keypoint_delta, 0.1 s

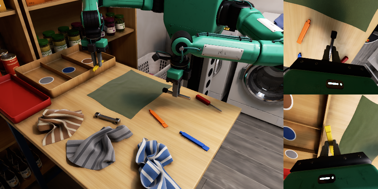R -217 464 910, 0 100 0, 98 0 -22, 15. L 135 487 694, 0 100 0, 52 0 85, 9. Base. Camera 551, 0 58 81, 100 1 0

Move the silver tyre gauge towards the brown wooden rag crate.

R494492511504501494497501505 L463501526499499495502499504 B500500500
